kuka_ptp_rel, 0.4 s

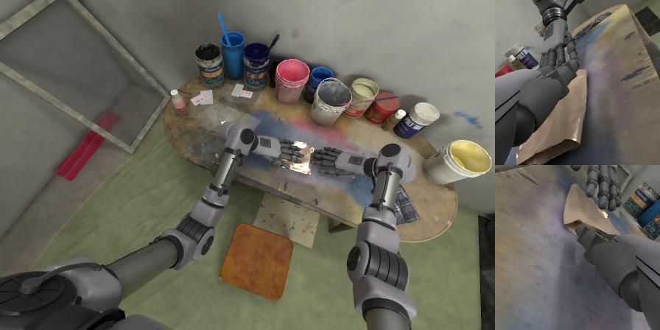R joints 47 2 46 47 -88 -85, 627 -149 480, 3 15 -99, 11 98 15, 30, tips 56 104 74, 30 143 98, 5 154 101, -20 145 97, -44 122 85. L joints 23 -7 89 39 -87 -59, 561 76 508, 9 -23 -97, -37 90 -25, 29, tips 56 -104 74, 30 -143 97, 5 -154 102, -20 -145 97, -44 -122 85. Torso joints 106. Base. Camera 216 26 1197, 39 18 -91, 42 -91 0

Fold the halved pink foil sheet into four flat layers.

R: GRIP(14.9)
R: SET_index({index_x 0.2, index_y -0.6, index_z 1.4})
R: SET_middle({middle_x 0.0, middle_y -1.1, middle_z 0.3})
L: PTP_REL {A1 -0.06, A2 0.04, A3 -0.93, A4 0.07, A5 0.77, A6 -0.63}
L: GRIP(28.7)
